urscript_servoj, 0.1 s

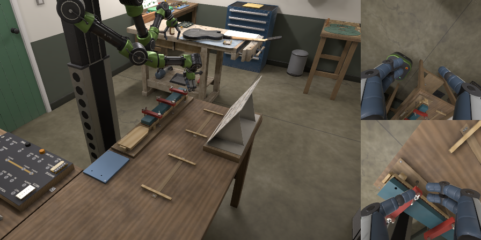R joints -46 44 40 39 -88 82, 464 272 979, 1 0 -100, 77 -64 1, 19, tips 0 -18 129, 12 17 130, -12 18 130. L joints 98 19 111 39 -108 131, 79 701 1147, 0 0 -100, 87 50 0, 71, tips 0 45 145, 12 -43 146, -12 -44 146. Torso joints 782. Base. Camera 1129 -1088 1787, -39 72 -57, 88 48 2
servoj([-0.7973, 0.7607, 0.7036, 0.6871, -1.5339, 1.4373]) # right
rq_move(217) # right
set_thumb([0.000, -0.018, 0.129]) # right
set_index([0.012, 0.017, 0.130]) # right
set_middle([-0.012, 0.018, 0.130]) # right
servoj([1.7146, 0.3328, 1.9340, 0.6776, -1.8815, 2.2896]) # left
rq_move(111) # left
set_thumb([0.000, 0.045, 0.145]) # left
set_index([0.012, -0.043, 0.146]) # left
set_middle([-0.012, -0.044, 0.146]) # left
set_torso([0.782])
set_base([0.000, 0.000, 0.0000])

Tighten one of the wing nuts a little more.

servoj([-0.7930, 0.7481, 0.7119, 0.6868, -1.5330, 1.4317]) # right
rq_move(216) # right
set_thumb([0.000, -0.019, 0.129]) # right
set_index([0.012, 0.018, 0.130]) # right
set_middle([-0.012, 0.018, 0.131]) # right
set_thumb([0.000, 0.046, 0.145]) # left
set_middle([-0.012, -0.043, 0.146]) # left
set_base([0.000, 0.000, -0.0001])
